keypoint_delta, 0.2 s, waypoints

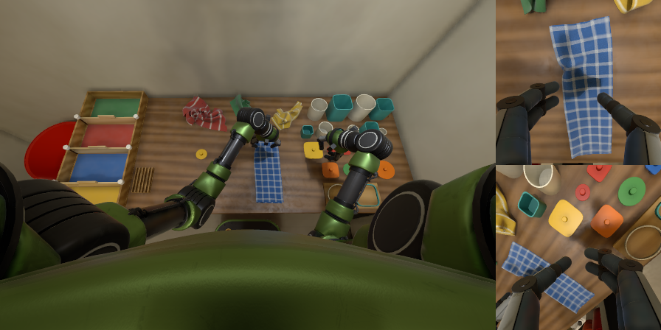R 312 727 341, -1 99 13, 67 10 -73, 18, tips 0 -19 146, 12 17 147, -12 17 146. L 74 804 408, -2 99 10, 99 4 -15, 54, tips 0 36 145, 12 -35 147, -12 -35 146. Base. Head 0 69. Camera 905, 0 93 36, 100 0 0

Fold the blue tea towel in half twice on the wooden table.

R505497503497500503503500497t500500500i500500500m500500500 L506513481496502476506496531t500500500i500500500m500500500 E500495
